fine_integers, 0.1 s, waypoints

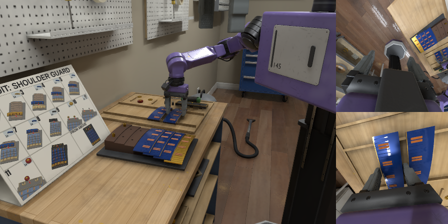R 330 -405 38, -1 0 -100, 75 -66 -1, 62. L 485 157 434, 0 0 -100, 0 -100 0, 94. Base. Camera 762 610 462, -34 -87 -36, -93 36 1
32962,-40465,3789,-28587,-12862,68,6178,48452,15706,43434,-31415,-7,-5,9400,0,0,0

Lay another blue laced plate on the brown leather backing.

32958,-40411,3655,-28698,-12930,51,6178,48490,15726,43398,-31417,-6,-5,9400,-8,1,-5
